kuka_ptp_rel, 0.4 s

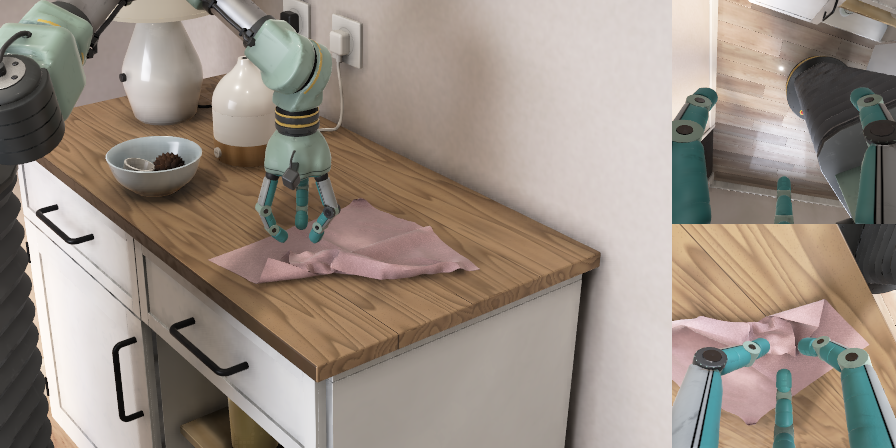R joints 111 3 113 120 64 70 -21, 309 -491 64, 1 0 -100, 42 91 0, 36, tips 0 -26 147, 22 13 147, -22 13 147. L joints 117 38 -78 124 -99 125 -42, 331 148 297, 0 0 -100, 0 -100 0, 142, tips 0 82 147, 71 -41 147, -71 -41 147. Torso joints 298. Camera -1073 -762 757, 89 14 -44, 15 -99 0

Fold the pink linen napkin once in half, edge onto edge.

R: PTP_REL {A1 -1.64, A2 0.83, A3 0.96, A4 -0.76, A5 1.90, A6 -0.30, A7 -0.64}
R: GRIP(9.0)
R: SET_thumb({thumb_x 0.0, thumb_y 14.7, thumb_z -6.0})
R: SET_index({index_x -18.6, index_y -10.2, index_z -8.9})
R: SET_middle({middle_x 17.1, middle_y -9.9, middle_z -9.0})
